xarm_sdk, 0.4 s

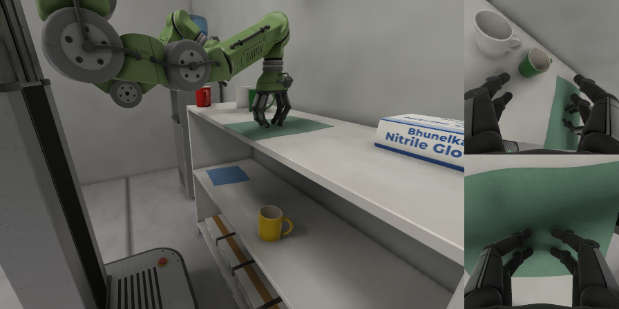R 521 -82 866, 0 0 -100, -100 3 0, 29, tips 18 -23 146, 18 22 147, -18 22 146, -18 -23 147. L 520 178 1012, 74 -19 -64, 26 -80 54, 104, tips 18 60 147, 18 -59 147, -18 -60 147, -18 60 147. Camera 124 -648 1018, 39 85 -36, 91 -42 -2
right.set_servo_cartesian([520.7, -82.2, 865.7, -179.8, -0.2, -91.7])
right.set_gripper_position(196)
right.move_thumb(18.4, -22.6, 146.3)
right.move_index(18.4, 22.4, 146.6)
right.move_middle(-18.4, 21.8, 146.4)
right.move_ring(-18.4, -23.0, 146.6)
left.set_servo_cartesian([519.9, 178.3, 1012.4, 139.8, -32.8, 42.7])
left.set_gripper_position(698)
left.move_thumb(18.3, 60.0, 146.9)
left.move_index(18.4, -59.5, 146.9)
left.move_middle(-18.4, -59.9, 146.6)
left.move_ring(-18.4, 59.9, 146.5)

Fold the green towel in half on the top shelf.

right.set_servo_cartesian([500.7, -49.2, 868.5, -180.1, -0.1, -93.2])
right.set_gripper_position(218)
right.move_index(18.4, 24.9, 146.7)
right.move_middle(-18.4, 26.1, 147.4)
right.move_ring(-18.4, -26.0, 147.3)
left.set_servo_cartesian([519.9, 178.4, 1012.3, 139.8, -32.7, 42.7])
left.set_gripper_position(703)
left.move_thumb(18.3, 60.2, 146.9)
left.move_index(18.4, -60.3, 146.7)
left.move_middle(-18.4, -60.3, 146.4)
left.move_ring(-18.4, 60.5, 146.3)
